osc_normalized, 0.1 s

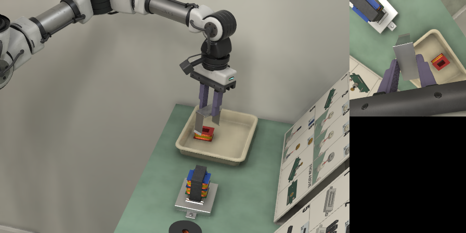R 765 -152 190, 0 0 -100, -40 92 0, 31. Camera 149 -1298 921, 36 78 -51, 92 -37 7

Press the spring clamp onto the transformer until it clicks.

[-0.036, -0.073, 0.004, 0.002, 0.000, 0.095, 1.00]
